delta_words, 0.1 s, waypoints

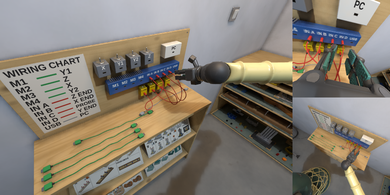R 192 359 628, -33 49 81, 93 2 36, 36. Camera 1387, 0 64 77, 100 -1 0

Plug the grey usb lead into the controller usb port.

R right 42 down 5 away 26 tipnear 8 cw 10 tipright 2
